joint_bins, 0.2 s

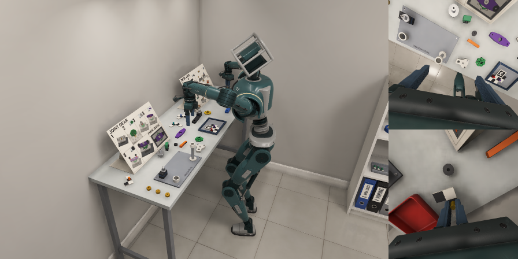R joints 74 89 -95 45 -75 75 -100, 259 -763 48, 0 0 -100, 81 -59 0, 12. L joints -25 127 37 116 123 -81 43, 376 277 265, 0 0 -100, 0 -100 0, 110. Torso joints 410. Base. Camera 27 1709 1096, 19 -83 -52, -98 -21 -3

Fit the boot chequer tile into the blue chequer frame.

142 134 147 134 104 151 133 0 128 128 128 128 128 128 128 255 128 128 128 128
